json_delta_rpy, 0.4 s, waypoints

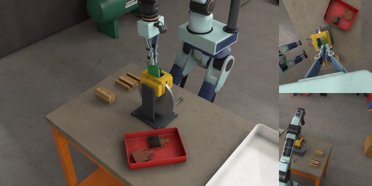R 595 193 1118, 0 7 -100, 100 10 0, 4. Camera 1369 983 1839, -51 -58 -63, -74 67 -2

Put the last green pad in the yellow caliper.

{"arm": {"position": {"x": -0.3, "y": 6.9, "z": -25.0}, "rotation": {"roll": -0.6, "pitch": -0.1, "yaw": 0.0}, "grip": 0.00}}
